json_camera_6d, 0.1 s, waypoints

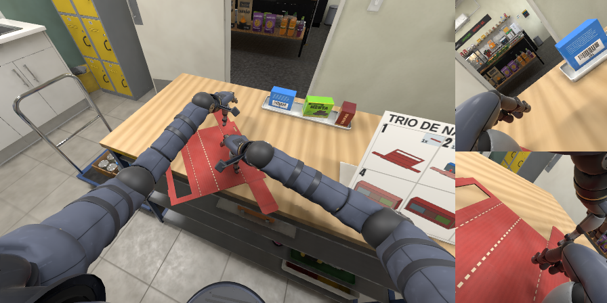R 7 20 691, -10 48 87, -41 -82 40, 96, tips 14 -12 123, 21 106 124, 4 106 125, -13 107 122, -28 104 102. L 9 -168 804, 16 36 92, -39 88 -27, 96, tips 16 13 123, 21 -106 124, 4 -106 125, -13 -107 122, -28 -104 102. Base. Head 10 49. Camera 1462, 0 -66 -75
{"right": {"position": [0.007, 0.020, 0.691], "rotation": [-0.907, 0.317, -0.277, -0.409, -0.821, 0.399], "gripper": 0.096, "thumb": [0.014, -0.012, 0.123], "index": [0.021, 0.106, 0.124], "middle": [0.004, 0.106, 0.125], "ring": [-0.013, 0.107, 0.122], "little": [-0.028, 0.104, 0.102]}, "left": {"position": [0.009, -0.168, 0.804], "rotation": [0.904, 0.317, -0.286, -0.394, 0.877, -0.275], "gripper": 0.096, "thumb": [0.016, 0.013, 0.123], "index": [0.021, -0.106, 0.124], "middle": [0.004, -0.106, 0.125], "ring": [-0.013, -0.107, 0.122], "little": [-0.028, -0.104, 0.102]}, "base": [0.000, 0.000, 0.000], "head": [0.173, 0.855]}

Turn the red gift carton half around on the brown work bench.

{"right": {"position": [0.008, 0.022, 0.693], "rotation": [-0.908, 0.315, -0.276, -0.407, -0.823, 0.398], "gripper": 0.096, "thumb": [0.016, -0.012, 0.123], "index": [0.021, 0.106, 0.124], "middle": [0.004, 0.106, 0.125], "ring": [-0.013, 0.107, 0.122], "little": [-0.028, 0.104, 0.102]}, "left": {"position": [0.065, -0.194, 0.837], "rotation": [0.908, 0.313, -0.278, -0.388, 0.878, -0.279], "gripper": 0.096, "thumb": [0.016, 0.013, 0.123], "index": [0.021, -0.106, 0.124], "middle": [0.004, -0.106, 0.125], "ring": [-0.013, -0.107, 0.122], "little": [-0.028, -0.104, 0.102]}, "base": [0.000, 0.000, 0.000], "head": [0.177, 0.842]}
